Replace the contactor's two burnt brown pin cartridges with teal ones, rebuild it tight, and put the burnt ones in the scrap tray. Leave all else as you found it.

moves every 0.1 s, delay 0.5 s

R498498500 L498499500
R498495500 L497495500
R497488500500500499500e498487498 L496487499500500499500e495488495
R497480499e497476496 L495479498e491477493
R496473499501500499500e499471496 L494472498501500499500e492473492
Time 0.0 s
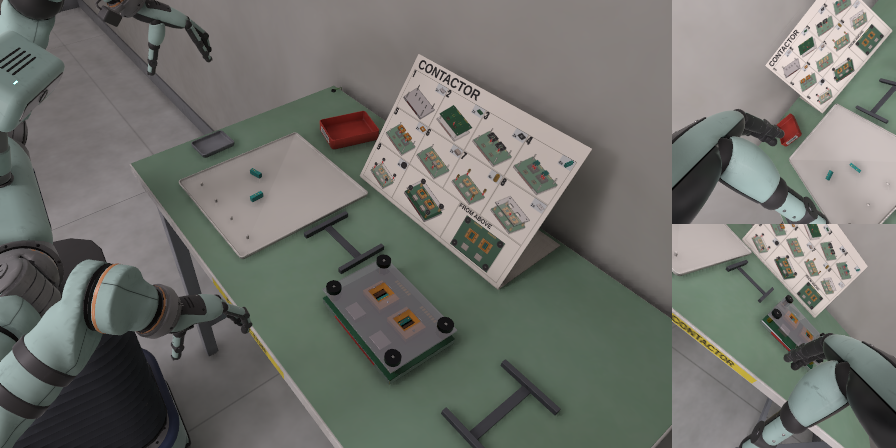C544 R453660357499600500585500552081t513490603i518589604m503589605e385647299 L431608461499600500415499448081t513510603i518411604m503410605e359591496

R496471499e503472497 L496471499e496476491
R499475500e504474497 L499476501e497478494
R501479502e504476497 L501481502e497479497
R500478502e504476497 L501479502e497479496
R499478501e503477497 L500478502e498480496
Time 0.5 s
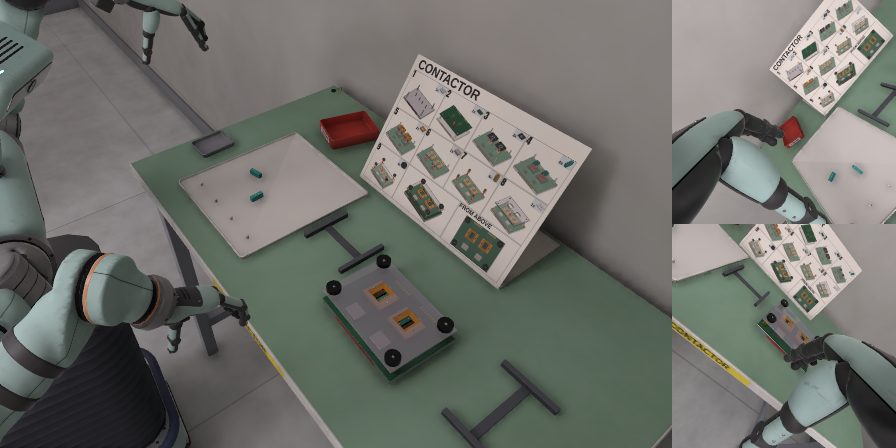C544 R453654357500600501585500552081t513490603i518589604m503589605e384641298 L430601460500600501415500448081t513510603i518411604m503410605e356586494

R499479501499500500500e504478498 L499480501e499481497
R499482501e505481498 L500484502499500500500e500482498
R500488501e504485498 L501490503e501486500
R501496501e504494499 L501497503e503494501
R500499502500500500500e503501500 L500500502500500500500
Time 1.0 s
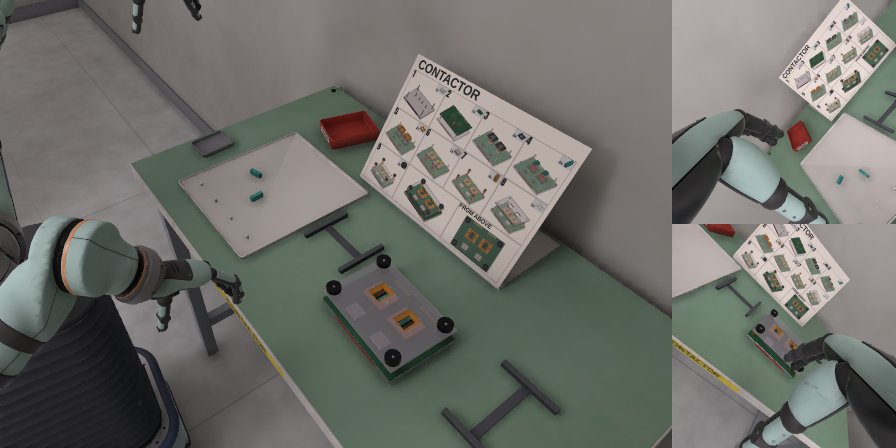C544 R452640357500600501585499553081t513490603i518589604m503589605e385625296 L430586460500600501415501448081t513510603i518411604m503410605e353570490

hold
R498497500500500500500 L498497500
hold
B500499500
B501495500
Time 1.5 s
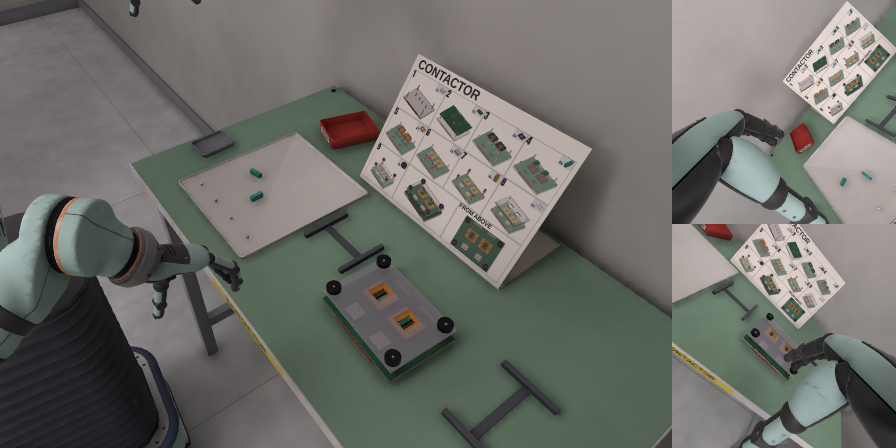C544 R453635357500600500585500552081t513490603i518589604m503589605e387619295 L431583461499600501415500448081t513510603i518411604m503410605e353564490

B502486500
B503477500
B505468500
B506460499
B507453499
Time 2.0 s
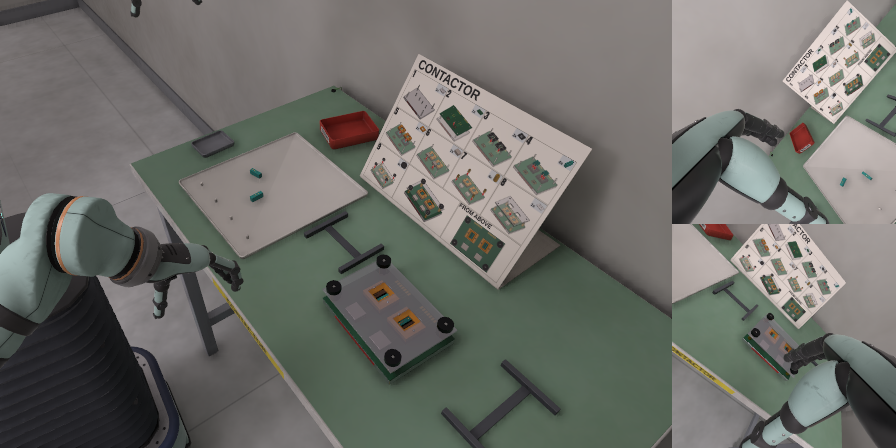C544 R453635357500600500585500552081t513490603i518589604m503589605e387619295 L431582461500600501415500448081t513510603i518411604m503410605e353564489

B507447500
B508442500
B509438500
B509435499
B510434499
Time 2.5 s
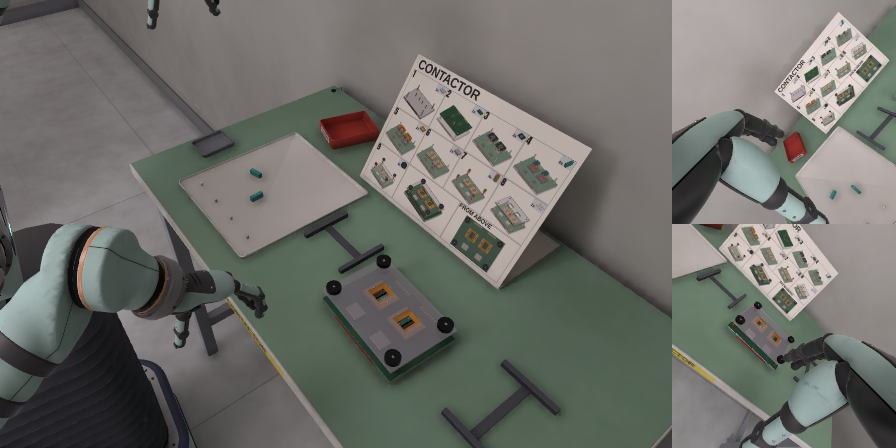C544 R464635344499600500585501552081t513490603i518589604m503589605e396619284 L442583448499600500415500448081t513510603i518411604m503410605e362564478

B510434500
B509435500
B509438500
B509442499
B507447499
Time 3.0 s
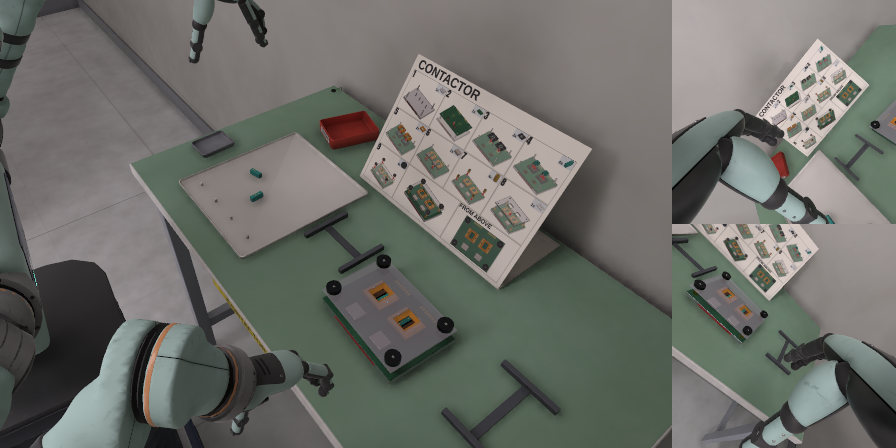C544 R486635317499600500585500552081t513490603i518589604m503589605e416619258 L464583421499600501415500448081t513510603i518411604m503410605e383564453

B506453500
B506460500
B505468500
B503477500
B502486500
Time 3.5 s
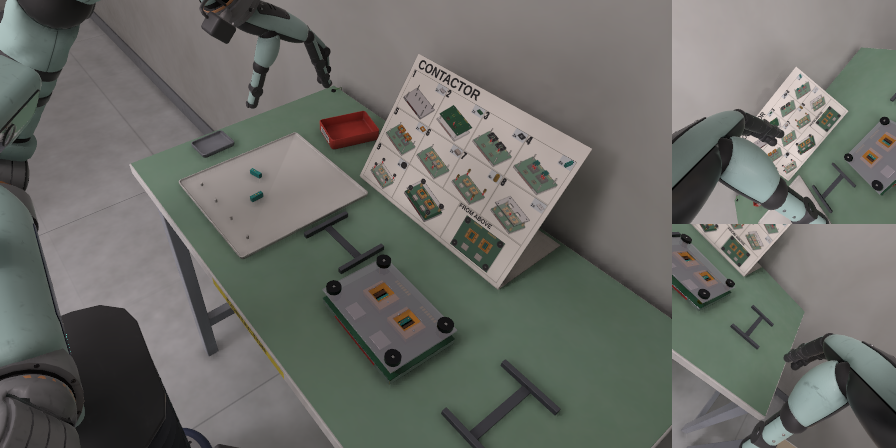C544 R508635290499600500585500552081t513490603i518589604m503589605e439619231 L486582394499600501414500448081t513510603i518411604m503410605e406564426

hold
R497497502
hold
hold
hold
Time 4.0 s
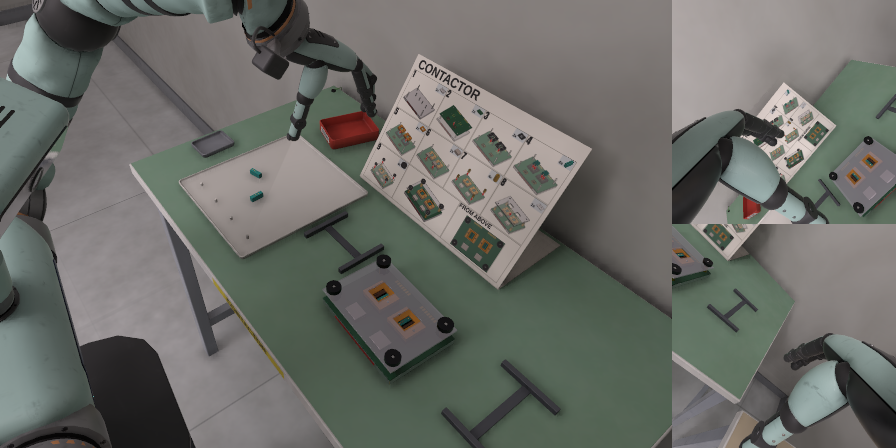C544 R520636275499600500585500552081t513490603i518589604m503589605e453619214 L498583379499600501414500448081t513510603i518411604m503410605e419564409

hold
hold
hold
hold
Rm500499500
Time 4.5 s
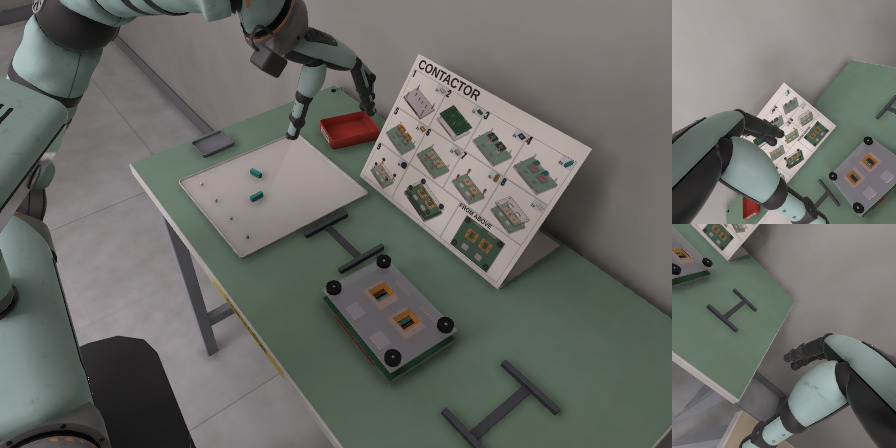C544 R519635276499600500585500552081t513490603i518589604m503589605e453619214 L497582380499600501414500448081t513510603i518411604m503410605e420564409

Ri498500500m500484499
Ri496500500m500463488 L499499499
Ri496500500m501453468
Ri497500500m502464463
Rm501484473
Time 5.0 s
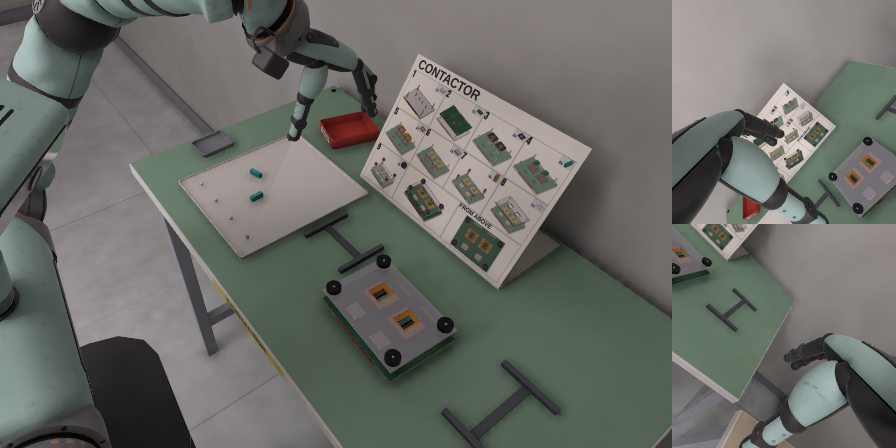C544 R519635276499600500585500552081t513490603i518589604m503589605e453619214 L498582380500600501414500448081t513510603i518411604m503410605e420564409

Rm501496488
Rm500499494
Rm500500496
Rm500500497 Lm500501500
Li498500500m500516499
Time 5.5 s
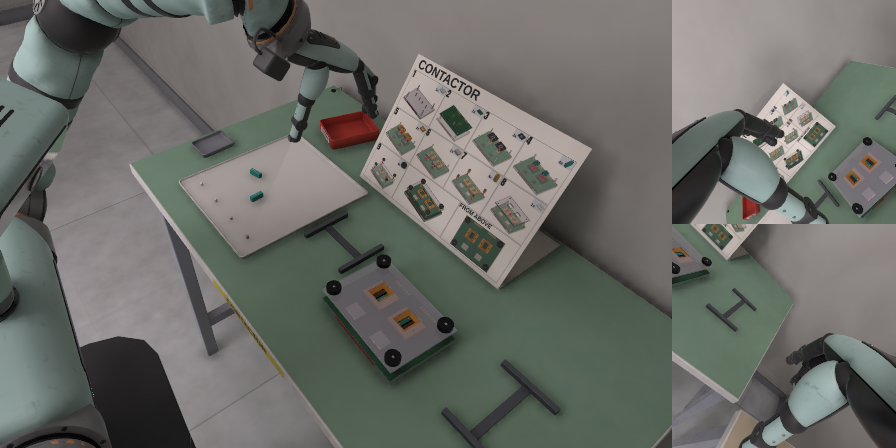C544 R520635275499600500585500552061t513490603i513589604m505538572e453619214 L498583379499600501414500448081t513510603i518411604m503410605e420564409

Li497500500m500537488
Li496500500m501547468
Li497500500m502536463
Lm501516473
Li499500500m501504488
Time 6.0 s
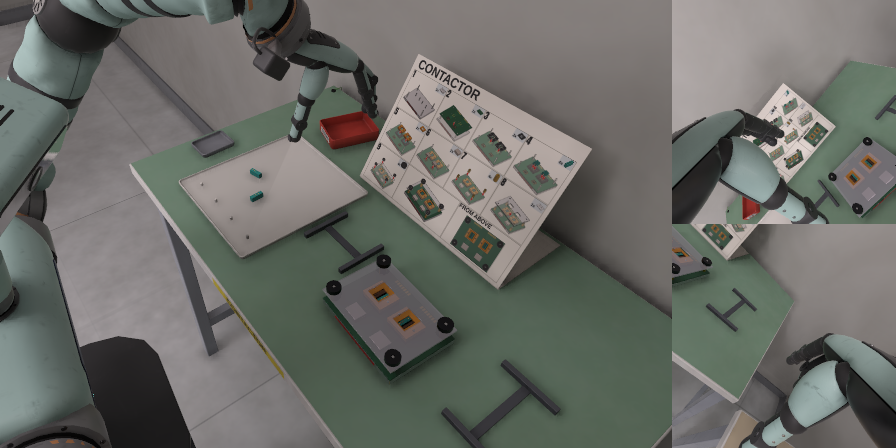C544 R520635275499600500585500552061t513489603i513589604m505537563e453619214 L498583379499600501414500448081t513510603i518411604m503411605e420564409

Lm500501494
Li500501500m500500496
R499500505500499500500t500506501i500495501 L498504502500501500500t500494501i500506501m500500497
R499503513500498500500t500511501i500489501e510504503 L498511504500502500500t500489501i500511501
R499507523500496500500t500512501i500487501e518508505 L498521506500504500500t500488501i500515501
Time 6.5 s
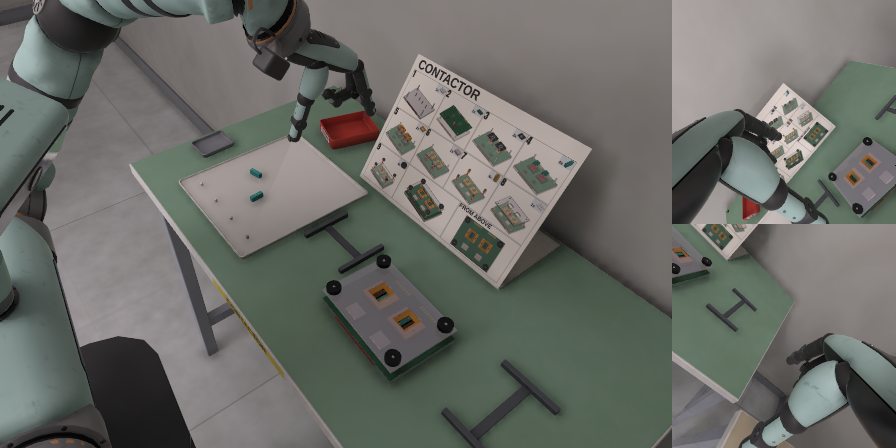C544 R520635275499600500585500552061t513489603i513589604m505537562e453619214 L498583379499600501414500448061t513510603i513411604m505463567e420564409

R499510532500494500500t500510500i500491500e522504507 L498530507500506500500t500488500i500506500
R498512538500494500500t500515501i500485501m500500499e522495509 L498535508500506500500t500495500i500505500
R498515541500493500500t500502500i500497500m501500500e522489511 L497539510500507500500i500501500
R498515541501492500500t500506500i500495500m501500500e522485514 L497540510499507500500t500488500i500515500m500500499
R498515541501493499500t500498499i500503499m500500501 L497539510499507501500t500497500i500502500m501500500
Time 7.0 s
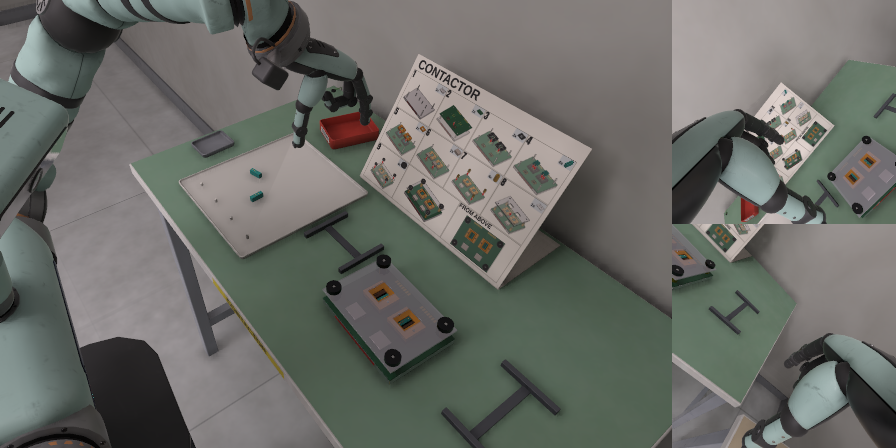C544 R520637279499600500584501554049t513497604i513580605m505537562e455619215 L498587380500600501413500450049t513503604i513420605m505463562e420565411

R498516541501493499500 L497539510500507501500t500488499i500512499m500500499
R499515542501492500500m499500500 L497540509500507500500t500504500i500494500m500500501
R500515543501492500500t500499500 L498540509500507500500t500504500
R500515544501493499500 L499539511499507500500
R500515544501493499500 L498540511499507500500
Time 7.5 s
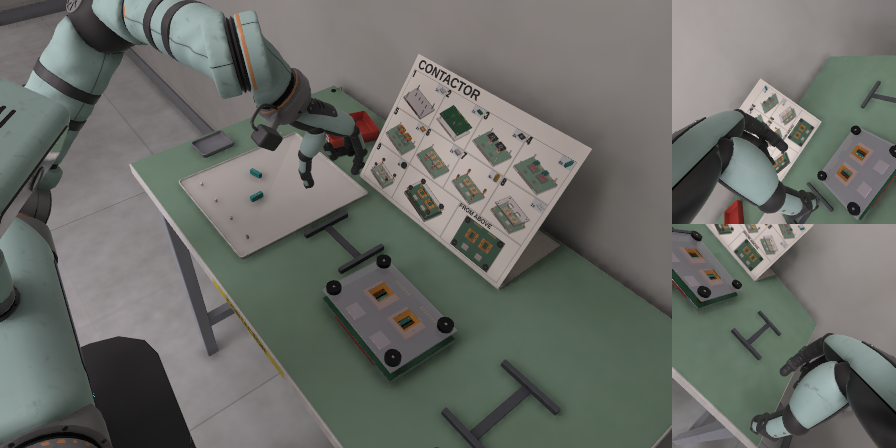C544 R520646303499600499576501565031t513509605i513569605m506537562e470614222 L497610385500600501407500463028t513489605i513434606m505463562e420575428

R500515543501493500500 L497540510500507500500
R500515542501493500500 L497540510500507500500
R500515542501492500500 L497540510500507500500
R500515542501492499500 L498540509500507500500
R500514542501493499500 L500540508500507500500
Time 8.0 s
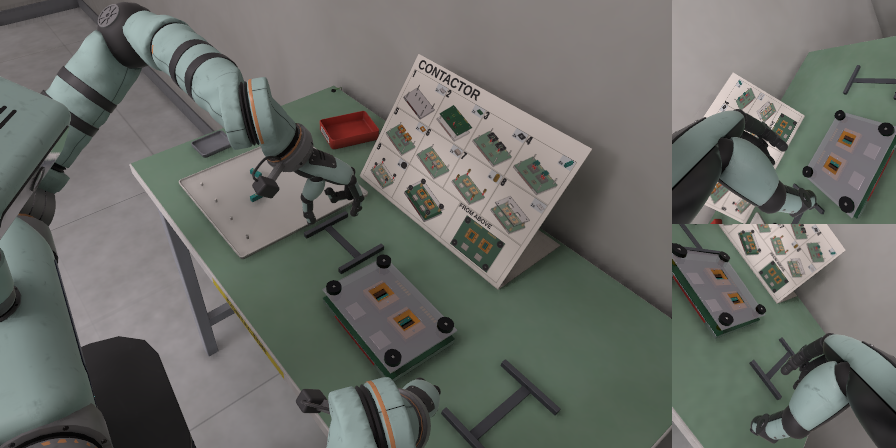C544 R520655324499600500567501575035t513507604i513571605m505537562e481605234 L497631390500600501403500475034t513492605i513429606m505463563e421584437

R499513539501493500500 L500537507499507500500
R499513535501494500500 L498533507499506500500
R499510527501495499500 L498525506500504500500
R499505518501497499500e507506518 L498516504500503500500
R498502509501499500500e505507510 L498508501
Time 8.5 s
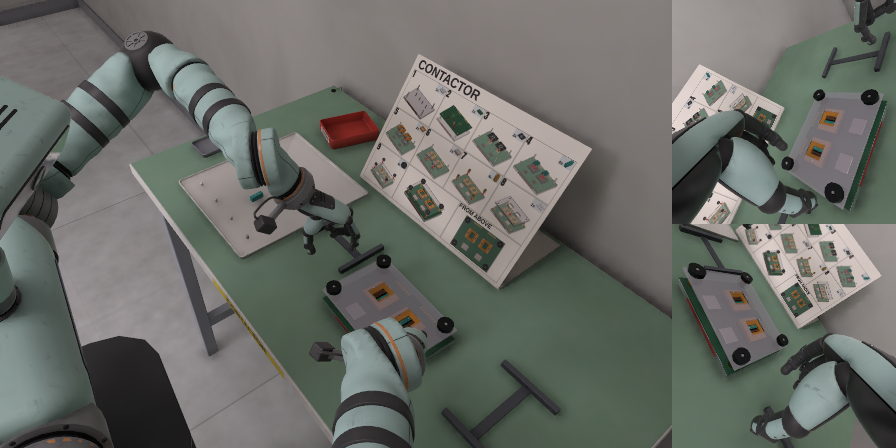C544 R521665350499600499554501584035t513507604i513571605m505537562e495595262 L497657396499600501401499489034t513493605i513428606m505463563e423602448

R498500503
hold
hold
hold
hold
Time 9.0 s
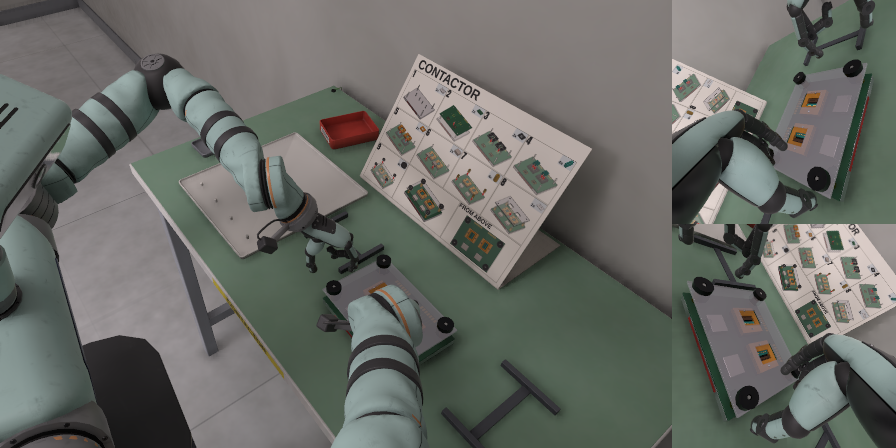C544 R521670363499600500548501588035t513507604i513571605m505537562e499596274 L497669399499600500400499497034t513493605i513428606m505463563e422611451

hold
R499497499 L499497500
hold
R498498500 L498498500
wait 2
R499502500t500504500i500496500 L499502500t500496500i500502500
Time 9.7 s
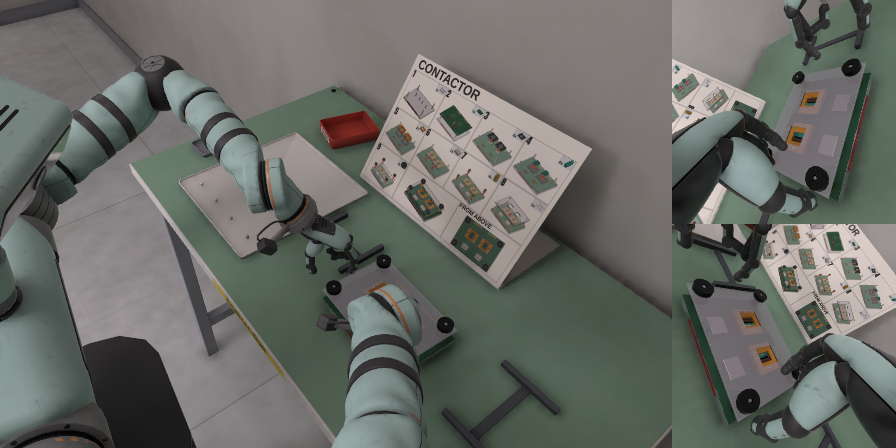C544 R521670363499600500548500588035t513507604i513571605m505537562e499597275 L497670398499600500400499497034t513493605i513428606m505463563e422612451

R498505500500499500500t500506500i500493500e504507502 L499505500t500495500i500504500
R498509500t501523497i501477497m500500498e506512501 L499509501t500496500
R499513500t500502500i500498500m501500500e507516501 L499513501500500499500t500499500i500501500
R499513500500500499500e506515501 L499516501t501488499i501512499m500500498
R499508499i499510501m500500501e504510501 L500514501t500499500i500502500m500500499
L499508500t500490498i500511498m500500499
